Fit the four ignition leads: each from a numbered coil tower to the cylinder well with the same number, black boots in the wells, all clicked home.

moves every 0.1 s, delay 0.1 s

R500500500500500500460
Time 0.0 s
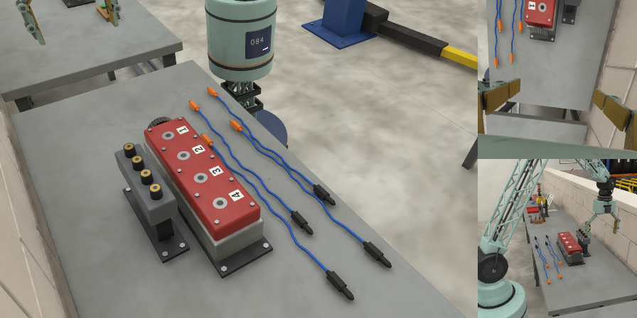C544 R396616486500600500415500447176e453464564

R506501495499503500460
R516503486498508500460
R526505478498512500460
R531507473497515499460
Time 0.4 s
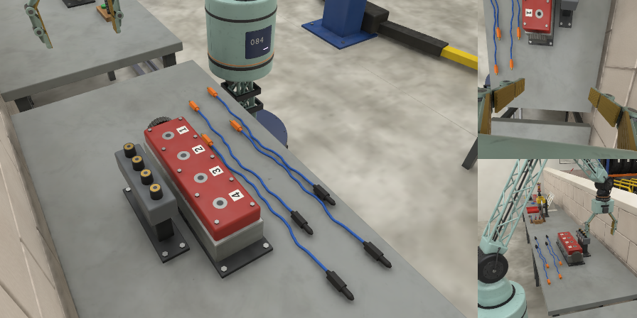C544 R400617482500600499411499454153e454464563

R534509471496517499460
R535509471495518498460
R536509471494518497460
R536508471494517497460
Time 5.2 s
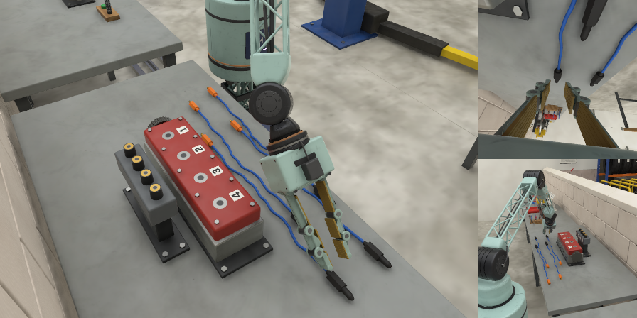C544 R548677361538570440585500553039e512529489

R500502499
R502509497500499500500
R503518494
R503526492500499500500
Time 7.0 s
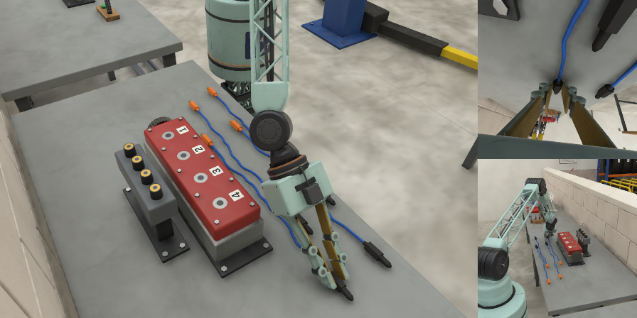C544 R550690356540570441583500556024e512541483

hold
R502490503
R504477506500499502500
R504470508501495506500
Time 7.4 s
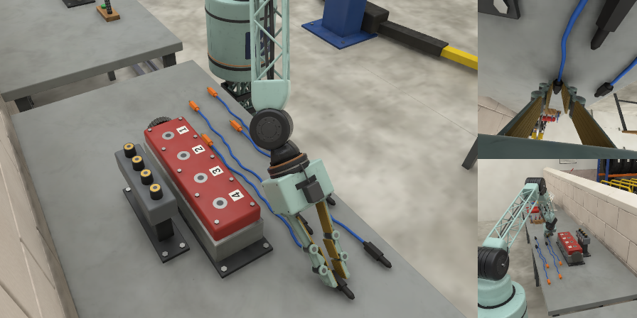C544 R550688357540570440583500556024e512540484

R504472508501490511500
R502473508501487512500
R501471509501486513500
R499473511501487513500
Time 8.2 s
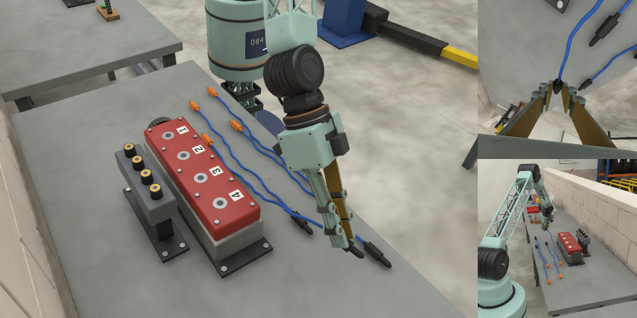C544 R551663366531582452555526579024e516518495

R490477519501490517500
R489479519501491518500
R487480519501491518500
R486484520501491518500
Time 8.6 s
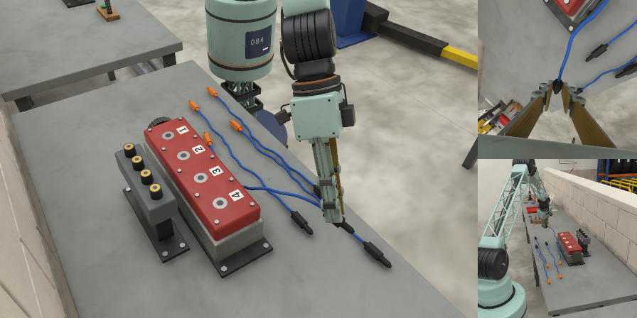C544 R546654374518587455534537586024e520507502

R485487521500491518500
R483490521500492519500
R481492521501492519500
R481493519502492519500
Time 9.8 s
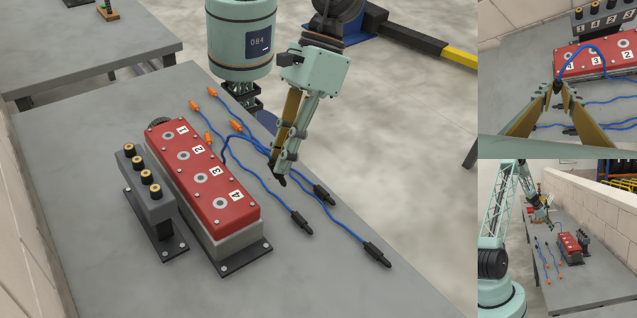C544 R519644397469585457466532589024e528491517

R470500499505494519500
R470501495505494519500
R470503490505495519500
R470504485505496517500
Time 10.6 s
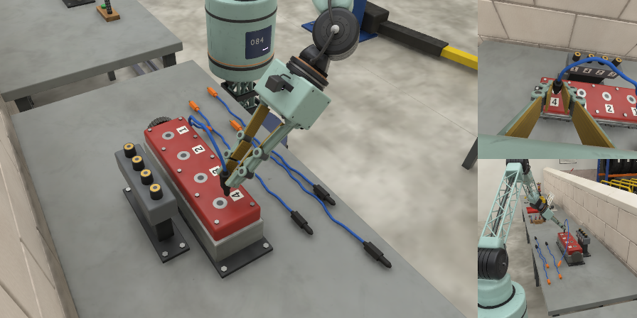C544 R494647389441572463447500585024e529505506

R494501495499499501500
hold
hold
hold
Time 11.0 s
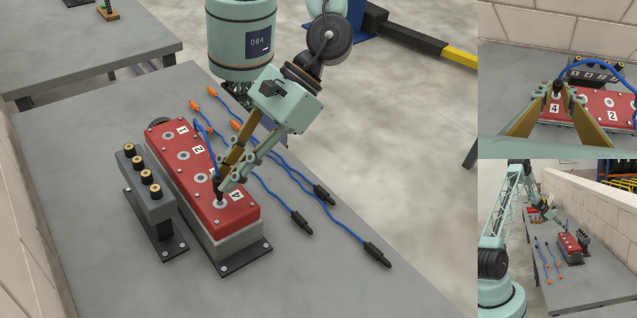C544 R492647387441571462446500584024e527506504

R499503501
R499506501
R500509500
R501511500
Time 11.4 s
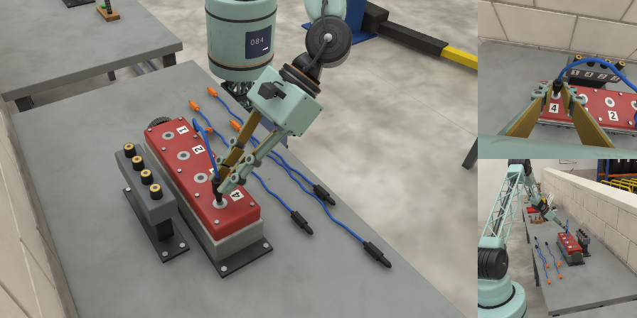C544 R491649387441571462446500584024e527507504

R501512500
R500513501
R499514500
R499515500
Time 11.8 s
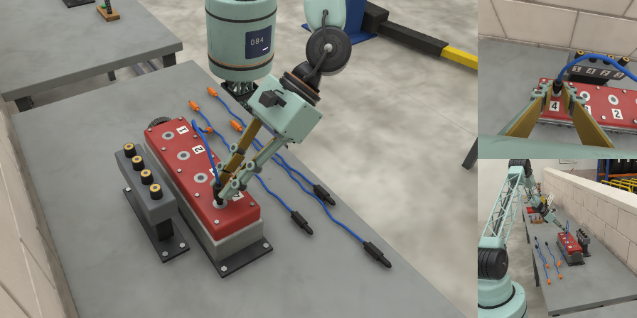C544 R492654387441571462447500584024e528510502

R499514500
R499517500
R499516501
R499513501
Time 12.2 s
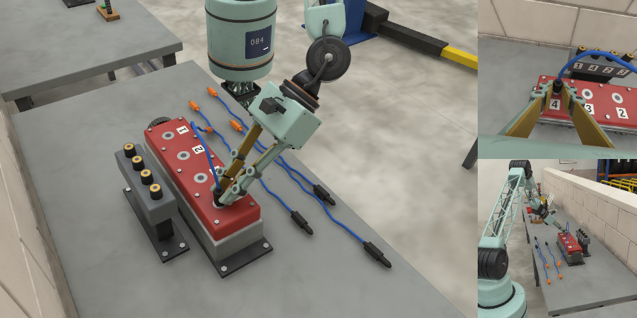C544 R492657387440570461446501584024e528513500

hold
hold
hold
R499506500
R499501500
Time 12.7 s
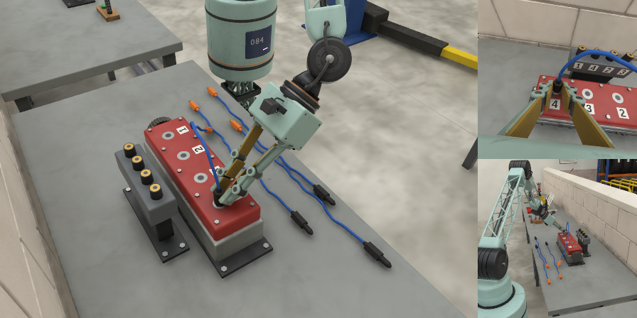C544 R492658387440570461446501584024e529513500

R499500500
hold
R500500500
hold
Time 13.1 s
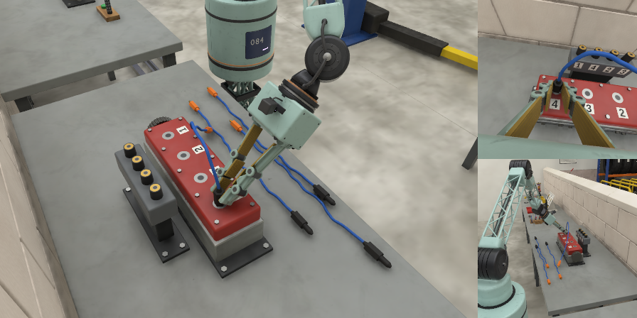C544 R492657387441571462446501584024e528512500

R500500500500500500515
R500501500
R500502500
R500502500
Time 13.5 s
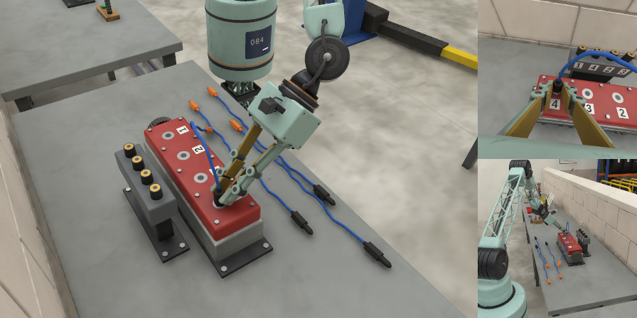C544 R492658387441571461446501584029e528512500

hold
R500500500
hold
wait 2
R507492505500500500497
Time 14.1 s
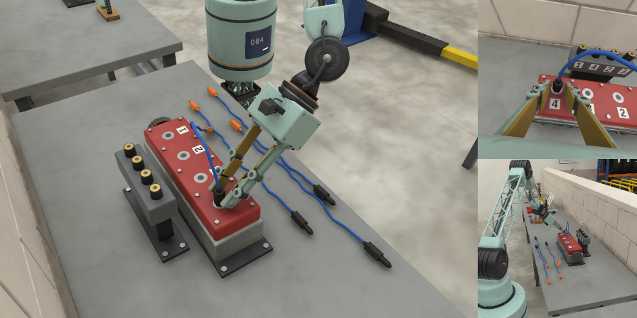C544 R492658387441571462446501584039e528513500

R514483509
R523472513
R527469516501500500500
R527468519503497500500
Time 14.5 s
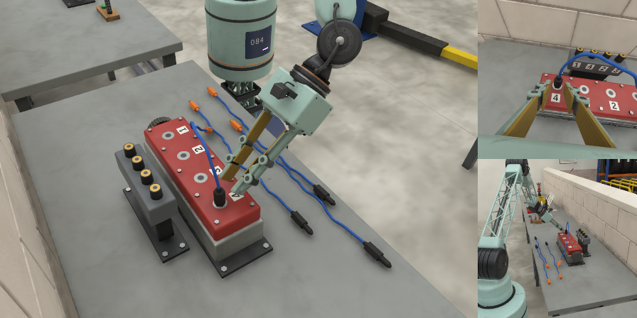C544 R497651391441571461446501584036e531507504

R526469521506493500500
R521472524509489500500
R516476527511487500500
R506483530512487500500
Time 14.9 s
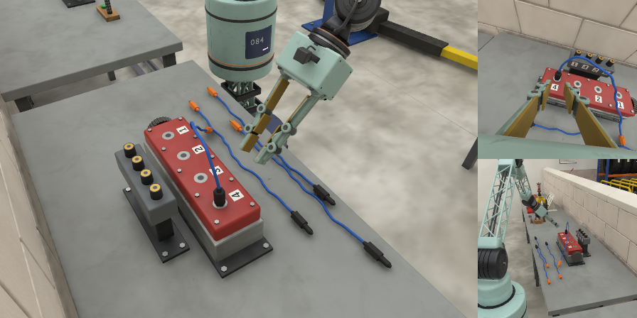C544 R509637401446574459435494575036e534494516

R498490534514488500500
R490497537515488499500
R485502538515488499500
R481505537515488499500
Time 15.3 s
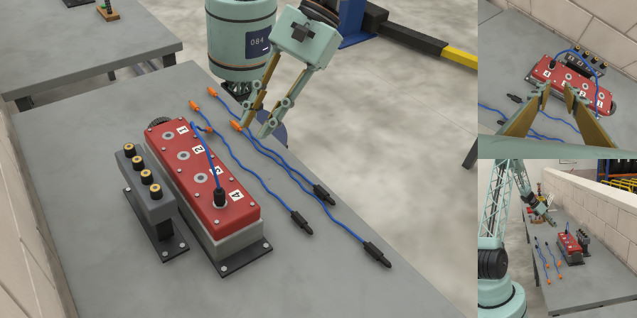C544 R508633416453580463421481559036e530482527

R478507536515489499500
R477508538515489498500
R477508541515488498500
R478507543515488498500
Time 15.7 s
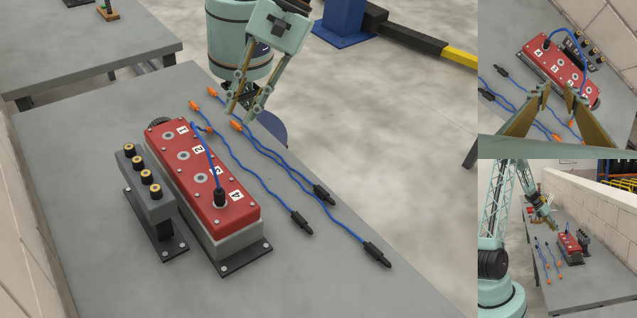C544 R499636433460587471412472538036e522475533

R479508542514488497500
R479509542514488496500
R479510540514488495500
R478515539514488495500
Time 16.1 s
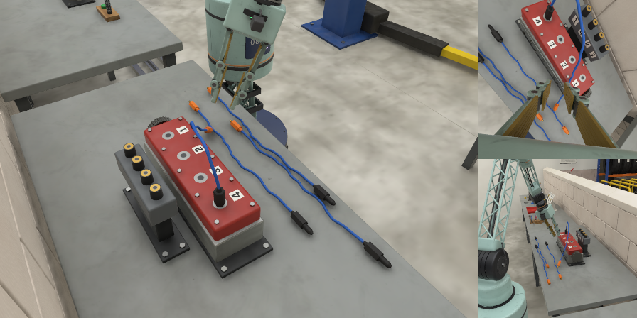C544 R490639451468593481406470514036e513469540

R478521538514488494500
R480525535514488493500
R482529531513488493500
R485533526513488492500
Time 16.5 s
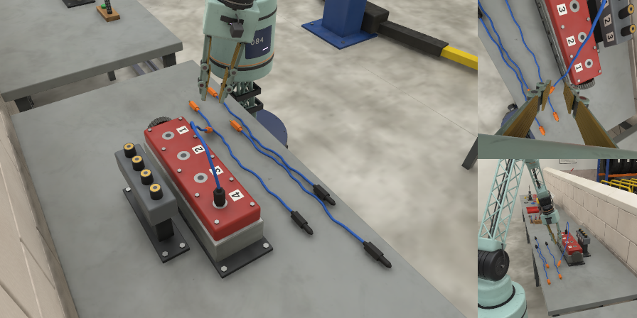C544 R481648466479597493403478491036e503469540

R488535522512488492500
R491536517510488491500
R494537515509489491500
R496533510506491493500
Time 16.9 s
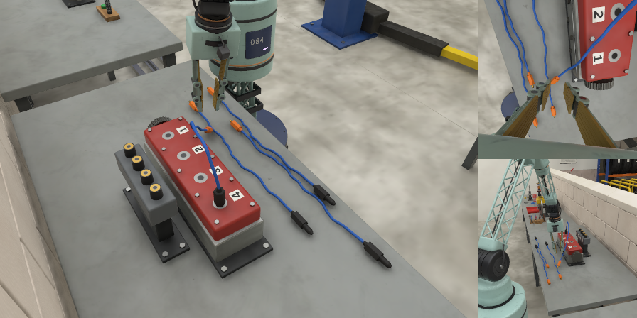C544 R476664475490599506405493470036e493476531

R498525506504494495500
R499512503
hold
hold
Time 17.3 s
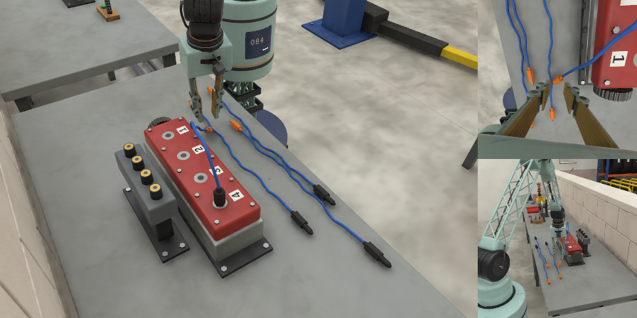C544 R475673477496599511407500463036e487484523

R500500500
R500501500500501500500
R500500500499508500500
R499500500499516500500
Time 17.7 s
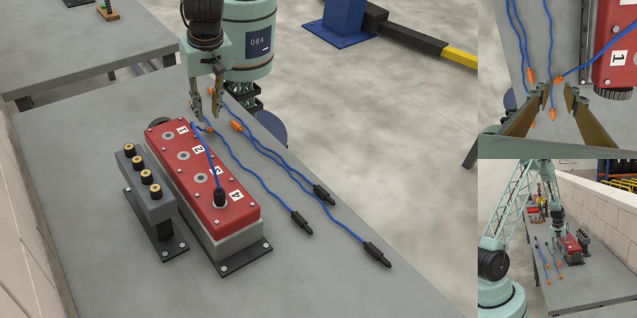C544 R476673478496599511406500465036e487484523

R498499501499519500500
R498500500499519500500
R499500500499519500500
R500500500499518500500
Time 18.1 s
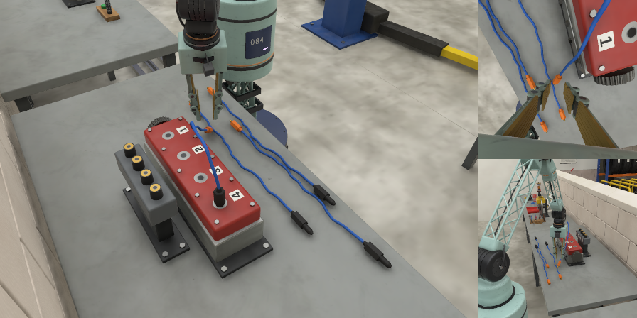C544 R475673478499599510400499493036e485484523

R500500500499518500500
R499500500499519500500
R499501500499519500500
R499500500500519499500
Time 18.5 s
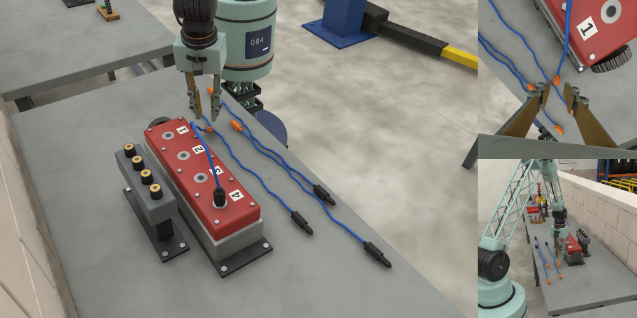C544 R475673478501600509402499518036e484484524

R499500500500519499500
R499500500500519500500
R500500500500518500500
R500500500500518499500
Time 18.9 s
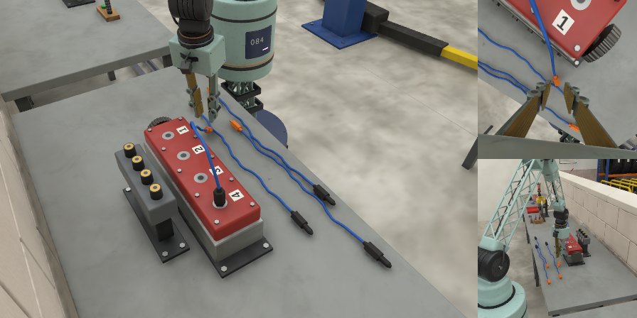C544 R474673478504600508411500546036e482484524

R500501500500519499500
R500500500500519499500
R499500500500519499500
R499500500500519499500
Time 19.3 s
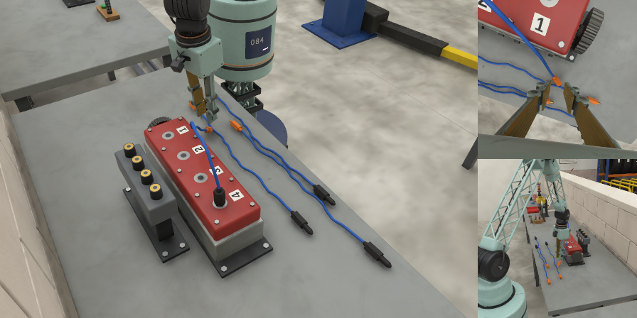C544 R474673478507600506431500572036e480484524

R499500499501518499500
R499500499501518500500
R499500500501519499500
R500500501501519499500
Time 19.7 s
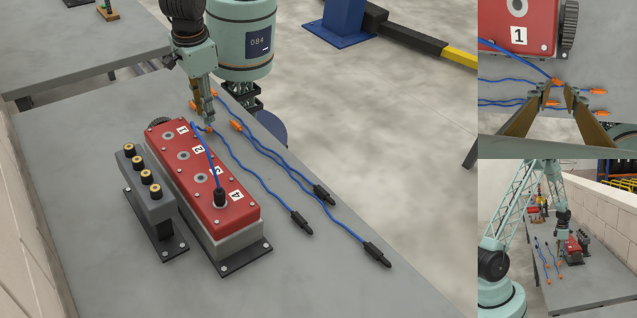C544 R474673477509599505454500589036e479484525

R499501500501518499500
R500500500501518499500
R499500500501519499500
R499500500501519499500
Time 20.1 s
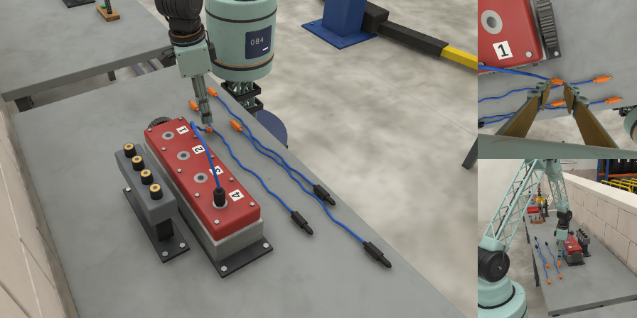C544 R473673478512599504478498598036e477484525

R499500500502518499500
R499500500502518499500
R500500500502519498500
R500500500502519498500
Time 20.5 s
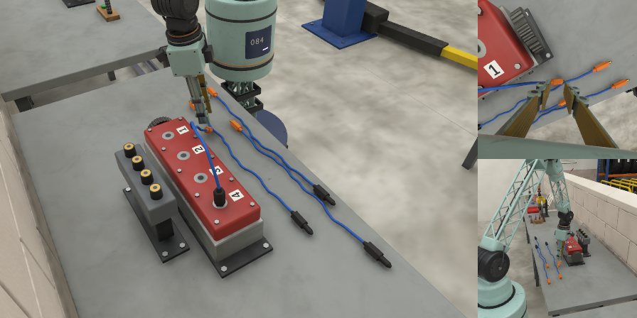C544 R473673478514599503511496599036e475484526

R499500500502518499500
R499500500502518499500
R500500500502519498500
R500500500502519498500
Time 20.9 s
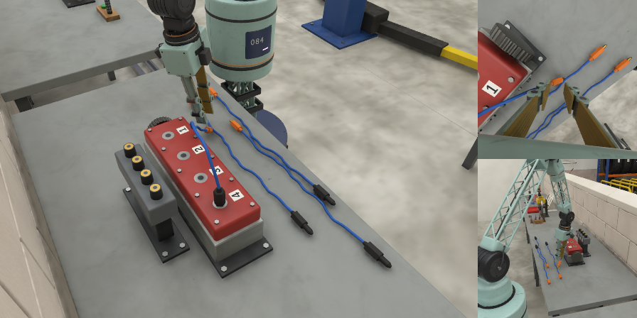C544 R473673478516599502535492593036e474484526

R500500500502518499500
R500500500503518499500
R500501500503519498500
R499501499503518498500
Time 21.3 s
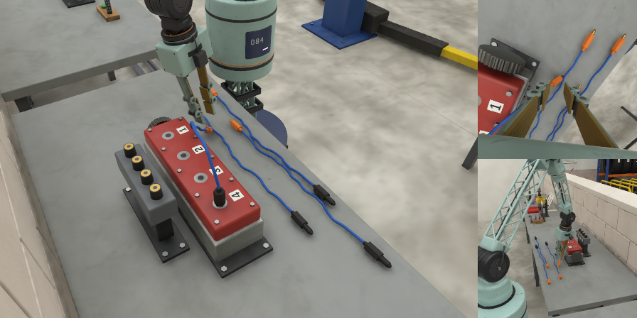C544 R473673478519598500563487577036e472484526

R499500500503518498500
R499500500503518498500
R499501500503518498500
R499501500503519498500
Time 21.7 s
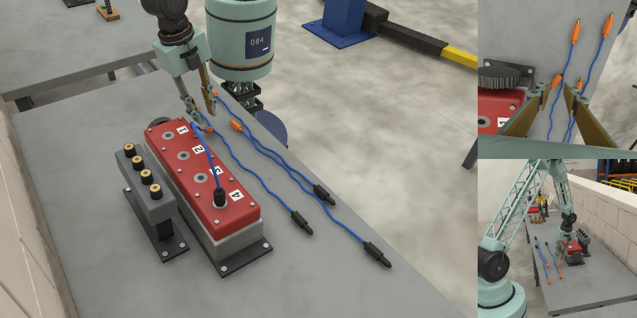C544 R473673478521598499579483559036e470484526

R499500500503519498500
R499500500503518498500
R499500500504518498500
R500500500504518498500
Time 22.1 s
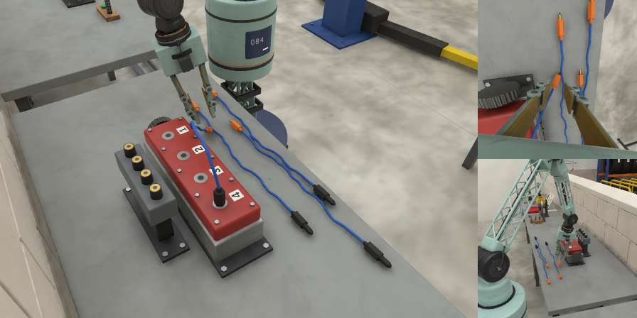C544 R472674478524597498593478529036e468485527

R500500500504518497500
R499501500504518497500
R499501499504518498500
R499501500504518498500
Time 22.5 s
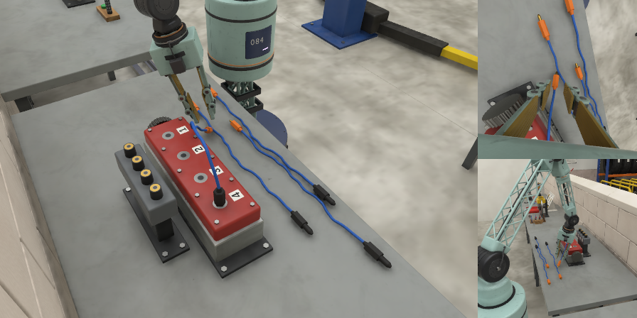C544 R472674478527596497596473500036e466485527

R498501500503515498500
R496501500502512498500
hold
R499500500501502500500
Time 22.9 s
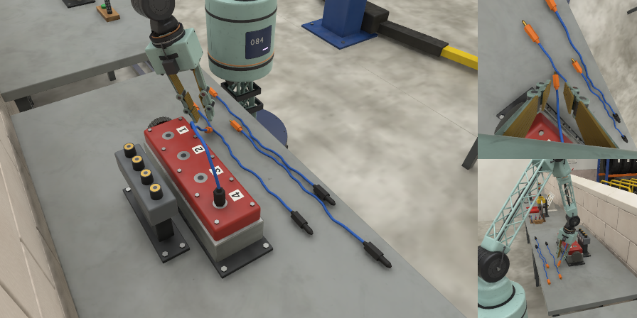C544 R471674478528596495593471479036e464486527

hold
hold
R500501500498492501500
R501501500496484503500
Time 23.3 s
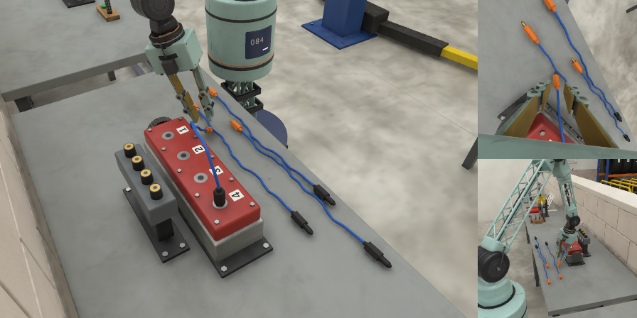C544 R471674478528596496594472480036e464486527

R501500500495481504500
R501499500496482504500
R501500501496482504500
R502500500496482504500
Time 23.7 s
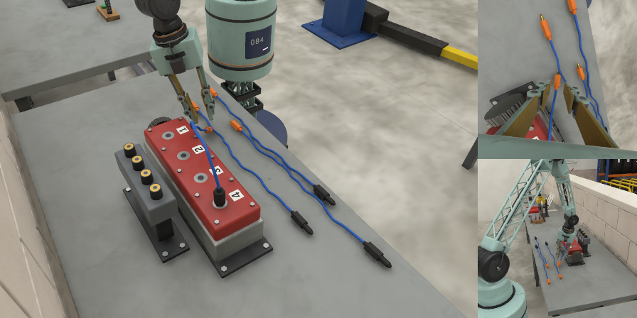C544 R471674478524597496597476508036e466485527

R501500501497482504500
R500500501497482503500
R501500500497481503500
R501499501497481503500
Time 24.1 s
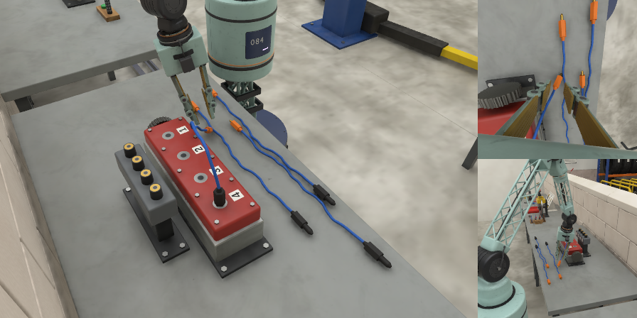C544 R471674478520598497591482536036e469484527

R501499500497482504500
R500500500497482504500
R502500500498482503500
R501500500498482503500
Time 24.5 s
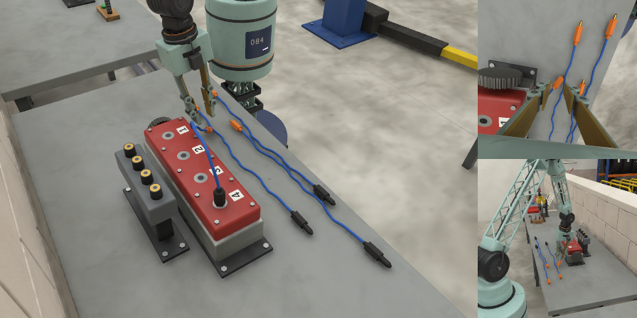C544 R472674478516599498578489562036e472484527

R501500500498482504500
R501500500498481504500
R501500500499481503500
R500500501499482503500
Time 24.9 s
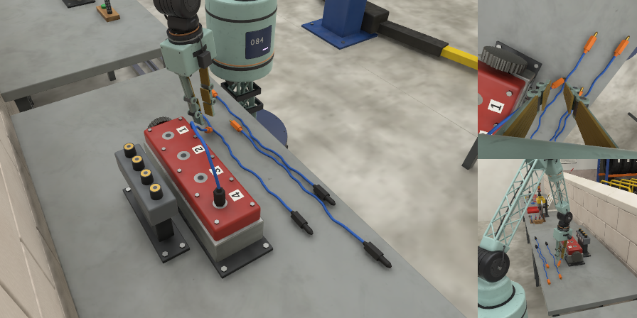C544 R472674478512599499557494582036e475483526

R501500500499482503500
R501500500499481503500
R501501500499481503500
R501501500499482503500
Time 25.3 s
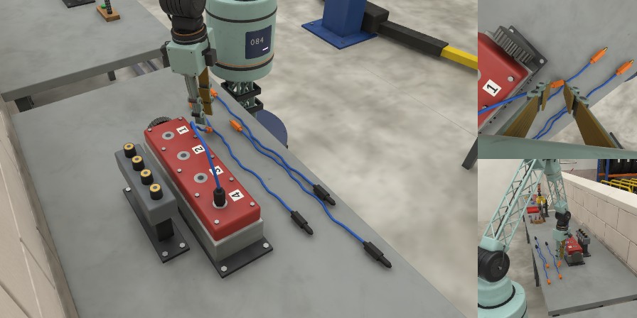C544 R472674478508600500535497594036e478483526

R501500500499482503500
R501499500500482503500
R501500500500481503500
R501501500500481503500
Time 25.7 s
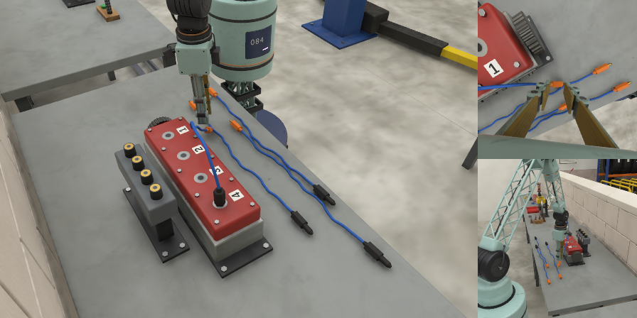C544 R473674478504600501504499600036e480483526

R501500500500482503500
R501500500501482503500
R501500501501481503500
R501501501501481503500
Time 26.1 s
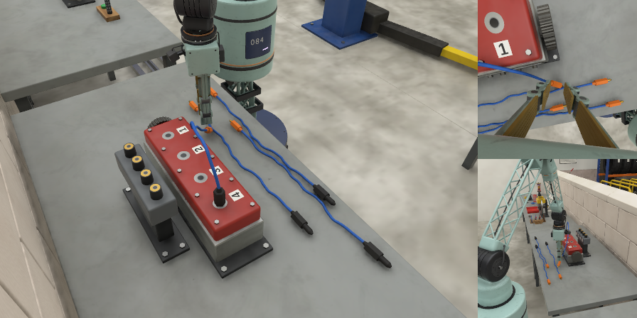C544 R473674478500600501479499598036e483483525

R501500500501482503500
R501500500501482503500
R501500500501481503500
R502500500501481503500
